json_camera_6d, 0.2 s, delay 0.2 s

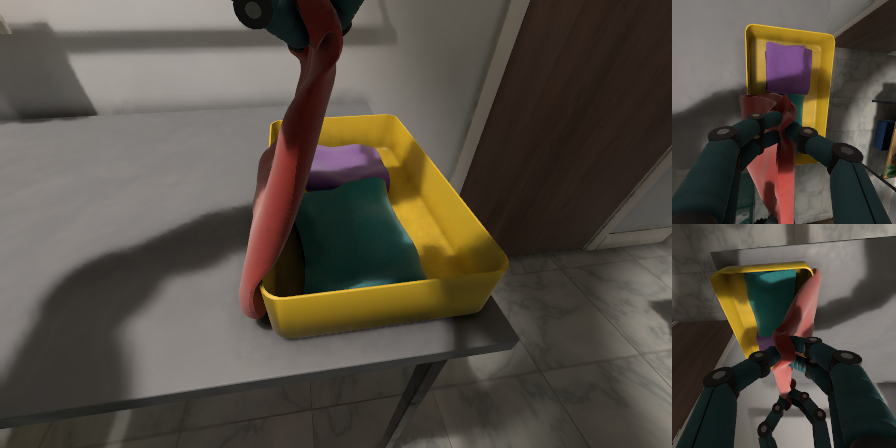R -10 -107 136, 0 46 89, -99 12 -6, 4, tips 0 -11 143, 12 10 145, -12 11 145. L -29 -195 235, 15 59 80, 98 -21 -3, 2, tips 0 10 143, 12 -10 146, -12 -10 146. Base. Head -8 42. Camera 1041, 0 -74 -67
{"right": {"position": [-0.010, -0.107, 0.136], "rotation": [0.133, 0.882, -0.453, -0.991, 0.118, -0.061], "gripper": 0.004, "thumb": [0.000, -0.011, 0.143], "index": [0.012, 0.010, 0.145], "middle": [-0.012, 0.011, 0.145]}, "left": {"position": [-0.029, -0.195, 0.235], "rotation": [-0.151, -0.782, 0.605, 0.977, -0.213, -0.030], "gripper": 0.002, "thumb": [0.000, 0.010, 0.143], "index": [0.012, -0.010, 0.146], "middle": [-0.012, -0.010, 0.146]}, "base": [0.000, 0.000, 0.000], "head": [-0.141, 0.734]}

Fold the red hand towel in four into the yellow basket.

{"right": {"position": [0.024, -0.094, 0.154], "rotation": [0.136, 0.840, -0.526, -0.990, 0.133, -0.042], "gripper": 0.000, "thumb": [0.000, -0.002, 0.139], "index": [0.012, 0.004, 0.142], "middle": [-0.012, 0.004, 0.142]}, "left": {"position": [0.006, -0.182, 0.254], "rotation": [-0.146, -0.758, 0.636, 0.981, -0.192, -0.003], "gripper": 0.000, "thumb": [0.000, 0.001, 0.140], "index": [0.012, -0.002, 0.143], "middle": [-0.012, -0.002, 0.142]}, "base": [0.000, 0.000, 0.000], "head": [-0.139, 0.732]}
